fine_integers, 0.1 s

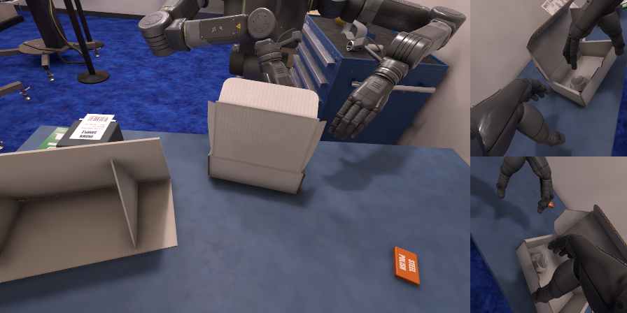R 430 123 134, 2 1 -100, 75 66 2, 91, tips 15 -6 124, 21 100 126, 4 100 125, -13 99 122, -27 97 106. L 431 292 142, 5 -19 -98, -88 46 -13, 83, tips 15 3 124, 21 -96 125, 4 -96 125, -13 -96 122, -28 -98 106. Base. Camera 1017 109 503, -72 -11 -69, -23 97 8
42950,12267,13426,12973,28479,343,9072,1544,-606,12445,2117,9971,12578,357,9960,12549,-1259,9942,12163,-2743,9709,10603,43124,29227,14223,15742,-26413,2916,8345,1484,252,12428,2065,-9565,12529,401,-9622,12531,-1280,-9589,12179,-2799,-9752,10587,0,0,0

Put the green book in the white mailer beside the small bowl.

42508,6081,13388,16899,26411,258,9030,1548,-600,12447,2111,9966,12579,358,9974,12548,-1258,9956,12162,-2825,9999,10449,43102,29216,14273,15754,-26423,2913,8378,1491,241,12431,2064,-9582,12526,407,-9630,12535,-1279,-9606,12177,-2805,-9754,10586,0,3,-1
